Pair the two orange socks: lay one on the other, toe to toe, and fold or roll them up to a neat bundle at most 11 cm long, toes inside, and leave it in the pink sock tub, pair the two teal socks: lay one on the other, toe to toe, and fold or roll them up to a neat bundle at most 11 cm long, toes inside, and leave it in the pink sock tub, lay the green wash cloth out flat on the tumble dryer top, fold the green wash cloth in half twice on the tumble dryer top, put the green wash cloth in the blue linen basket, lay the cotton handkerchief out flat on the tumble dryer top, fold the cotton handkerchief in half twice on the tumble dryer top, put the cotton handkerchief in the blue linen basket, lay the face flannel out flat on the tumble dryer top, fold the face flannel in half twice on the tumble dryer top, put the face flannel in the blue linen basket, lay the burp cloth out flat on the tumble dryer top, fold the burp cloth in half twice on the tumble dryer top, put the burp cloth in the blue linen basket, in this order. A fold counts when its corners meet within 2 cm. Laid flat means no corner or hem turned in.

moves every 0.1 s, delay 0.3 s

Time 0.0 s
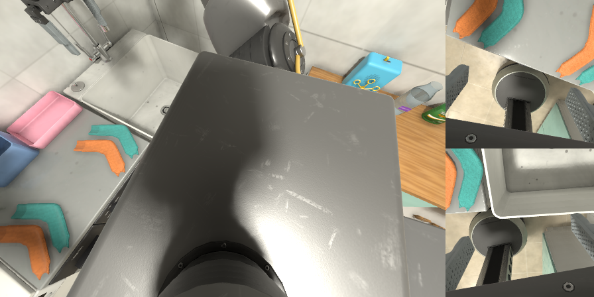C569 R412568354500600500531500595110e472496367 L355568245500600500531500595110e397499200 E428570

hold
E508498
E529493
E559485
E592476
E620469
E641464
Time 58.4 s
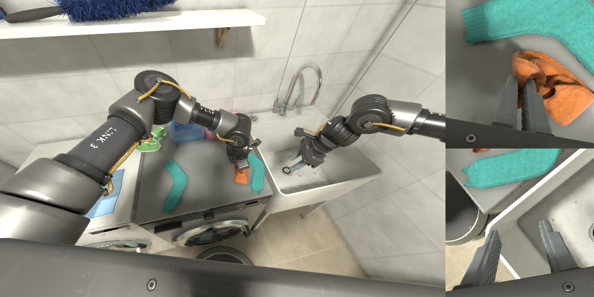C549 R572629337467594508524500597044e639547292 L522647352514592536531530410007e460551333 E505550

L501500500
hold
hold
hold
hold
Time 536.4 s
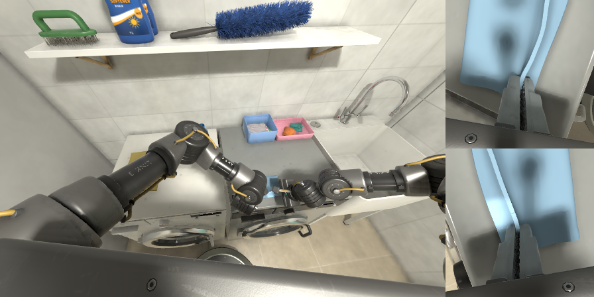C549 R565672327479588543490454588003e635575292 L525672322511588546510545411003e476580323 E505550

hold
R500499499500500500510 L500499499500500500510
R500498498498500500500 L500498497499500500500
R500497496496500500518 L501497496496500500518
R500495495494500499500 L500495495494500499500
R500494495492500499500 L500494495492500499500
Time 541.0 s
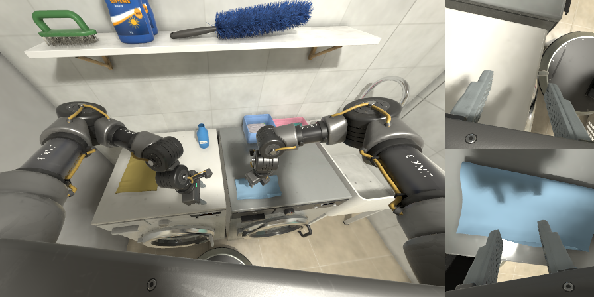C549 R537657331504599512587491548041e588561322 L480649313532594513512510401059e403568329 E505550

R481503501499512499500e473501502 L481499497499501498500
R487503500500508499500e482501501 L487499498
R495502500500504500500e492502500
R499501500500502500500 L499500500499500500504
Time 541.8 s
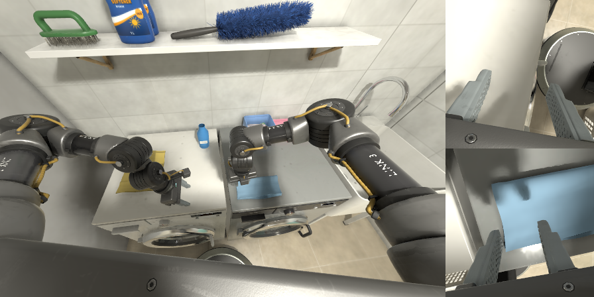C549 R524661332511599507598488517041e569563324 L466648311537592511511507401063e382568317 E505550

hold
hold
hold
hold
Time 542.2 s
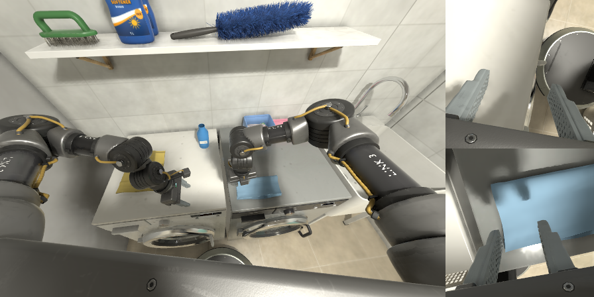C549 R524660331511599507598488516041e569563325 L466648311537592510511507401066e382568317 E505550

R499502500
R498504499
R497507498500501499500
R496509498
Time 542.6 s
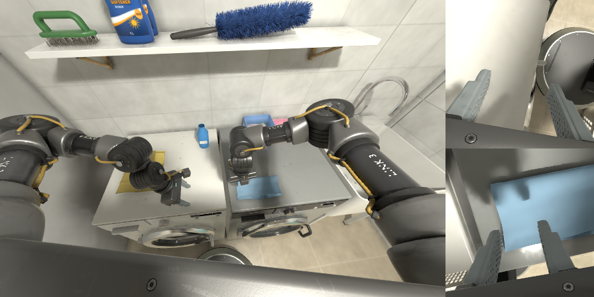C549 R524660331511599507598488516041e569563324 L466648311537592510511507401064e381568317 E505550

R495511498500502499500
R495512497501502499500
R496513497501502498500
R497513498500502498500
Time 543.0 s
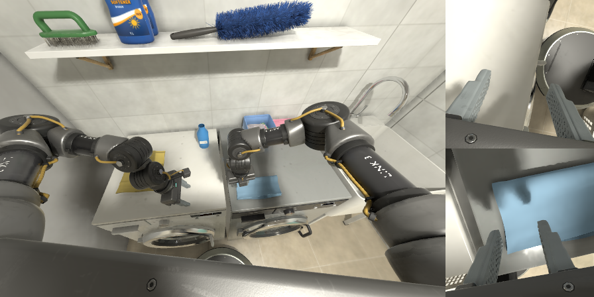C549 R523663331512599507598487516041e567565324 L466648311537592510511507401064e381568317 E505550

R498513499
R500513500500501500500
R500512500
R500512500
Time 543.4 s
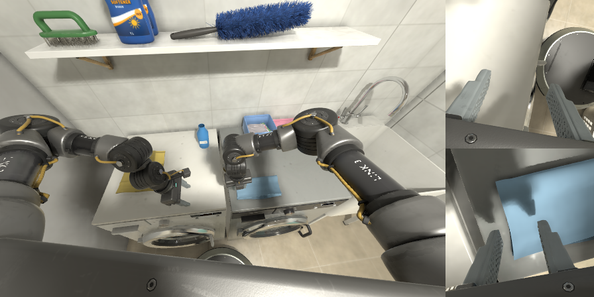C549 R521669330515599507598485512041e562570323 L466648311537592510511507401064e382568317 E505550

R500509500
R500506500
hold
hold
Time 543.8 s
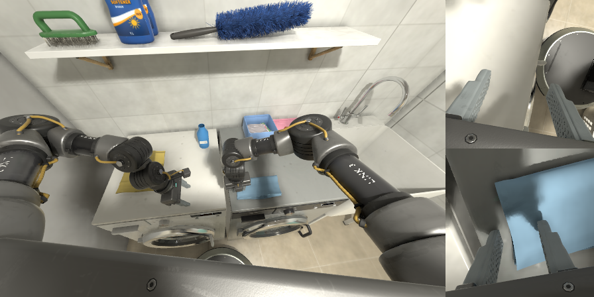C549 R521674330515599507598484512041e561574322 L466648311537592510511507401064e381568317 E505550

hold
R501500500500500500497
R502500500
R502499500
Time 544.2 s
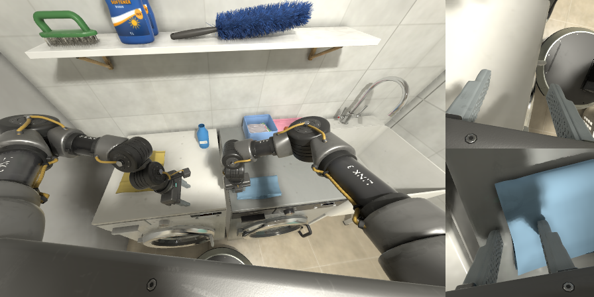C549 R521676330515599507598484512041e561575322 L466648311537592510511507401064e382568317 E505550

R503499500500500500497
R503499500
R503499500500500500497
R503499500
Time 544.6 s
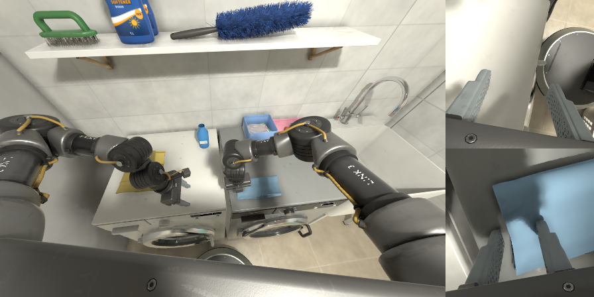C549 R521675330515599507598484512035e562575322 L466648311537592510511507401064e382568317 E505550

R503500500500500500497
R503500500
R503499500500500500497
hold
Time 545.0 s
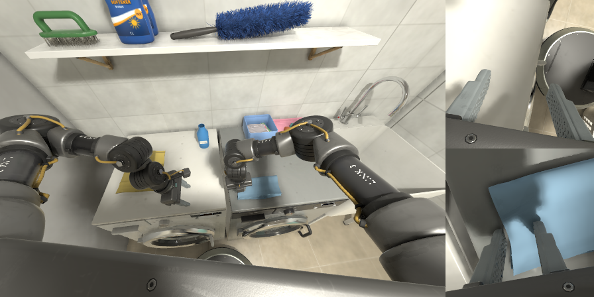C549 R523675330515599507598484512029e563575322 L466648311537592510511507401064e382568317 E505550

R502499500500500500497
R502499500
R502499501500500500497
hold
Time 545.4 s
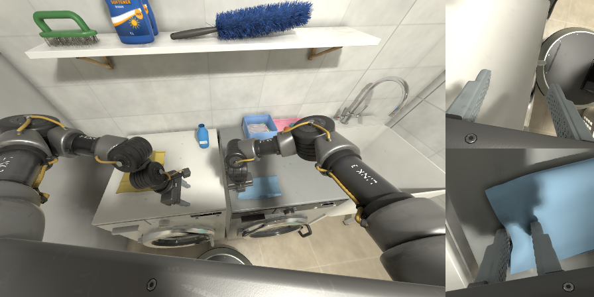C549 R523675330515599507598484512023e564574322 L466648311537592510511507401064e381568317 E505550

R500500500500500500497
hold
R500500500500500500497
R500500500
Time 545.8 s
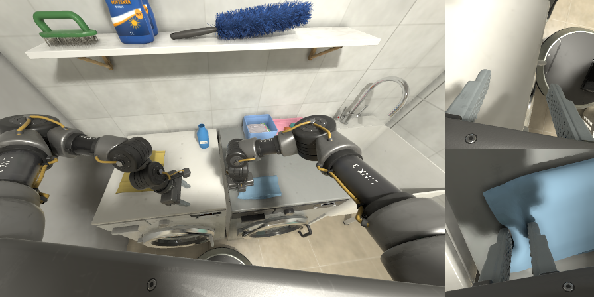C549 R524675330515599507598484512017e565574322 L466648311537592510511507401064e381568317 E505550

R500498500500500501497
R501494500500500502500
R503489500500500503497e511488503
R504484500500500505500e519486503
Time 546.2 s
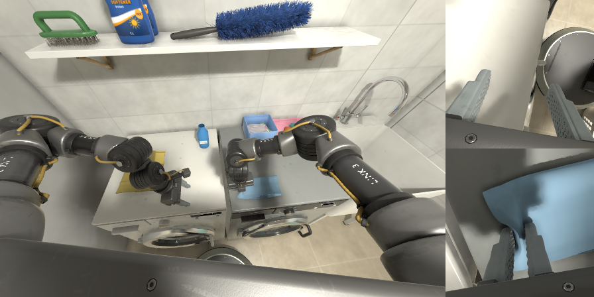C549 R524675330515599507598485512011e565574322 L466648311537592510511507401064e382568317 E505550

R506482500499500507500
R508483501499500509500
R511484501499500509500
R512485502499500509500
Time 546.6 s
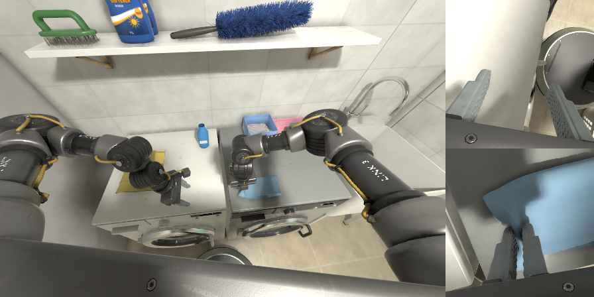C549 R525669330509599507599490512008e570570323 L466648311537592510511507401064e382568317 E505550

R514486502498500508504
R514488501498500508500
R515490501499500508500
R516490502499500509497
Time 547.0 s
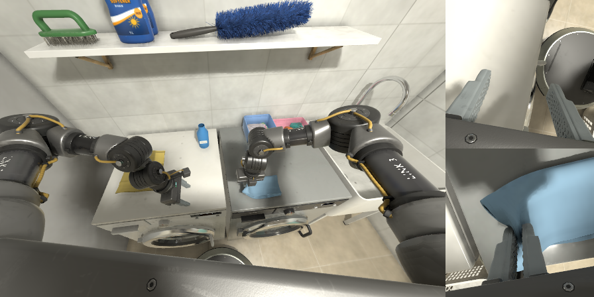C549 R530662331496600505599503512008e584566322 L466648311537592510511507401064e381568317 E505550

R517491502499500508500
R518492502499500507500
R517493502499500508500e530496486
R517495502499500508500
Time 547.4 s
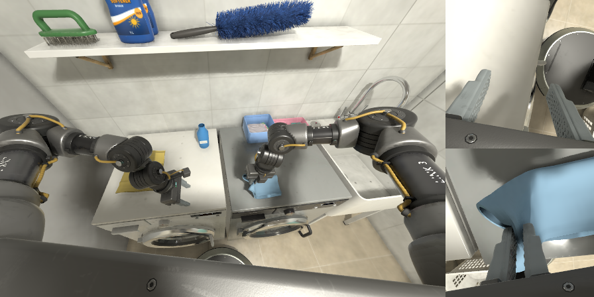C549 R536658332485599503598515512009e599564318 L466648311537592510511507401064e382568317 E505550

R518498502499500508500
R519500502499500508500
R519501502499500508500
R518502502499500508500
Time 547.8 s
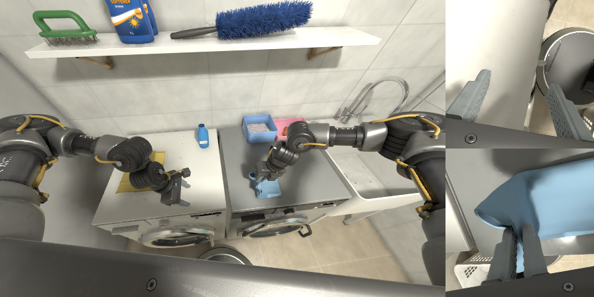C549 R543656333474597502596526511009e613563313 L466648311537592510511507401064e382568317 E505550

R518503502499500508500
R518504502499500509500
R517506502499500509500
R516508502499500510500
